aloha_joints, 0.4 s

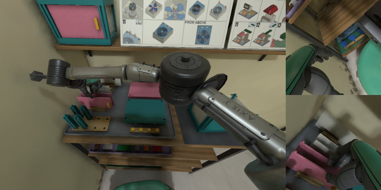R joints 101 -15 -96 64 -125 84 -89, 531 200 937, 5 -1 -100, 99 -13 5, 14, tips 15 32 124, 24 61 125, 6 62 125, -10 40 66, -21 39 60. L joints -49 8 -1 86 10 10 -9, 69 249 468, 4 6 -100, -99 10 -3, 96, tips 15 12 123, 21 -106 124, 4 -106 125, -13 -107 122, -28 -104 102. Torso joints 228. Base. Head -6 36. Camera 149 -9 1282, 71 -9 -70, -11 -99 2
[-0.847, 0.144, -0.025, 1.499, 0.175, 0.174, -0.149, 1.00, 0.015, 0.012, 0.123, 0.021, -0.106, 0.124, 0.004, -0.106, 0.125, -0.013, -0.107, 0.122, -0.028, -0.104, 0.102, 1.758, -0.267, -1.680, 1.122, -2.181, 1.466, -1.554, 0.15, 0.015, 0.032, 0.124, 0.024, 0.061, 0.125, 0.006, 0.062, 0.125, -0.010, 0.040, 0.066, -0.021, 0.039, 0.060, 0.228, 0.000, 0.000, 0.000, -0.106, 0.629]

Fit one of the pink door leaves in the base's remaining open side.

[-0.845, 0.144, -0.026, 1.496, 0.175, 0.175, -0.149, 1.00, 0.015, 0.012, 0.123, 0.021, -0.106, 0.124, 0.004, -0.106, 0.125, -0.013, -0.107, 0.122, -0.028, -0.104, 0.102, 1.746, -0.271, -1.681, 1.111, -2.194, 1.460, -1.554, 0.15, 0.015, 0.033, 0.124, 0.023, 0.061, 0.126, 0.006, 0.061, 0.125, -0.010, 0.040, 0.066, -0.021, 0.039, 0.059, 0.229, 0.000, 0.000, 0.000, -0.106, 0.628]
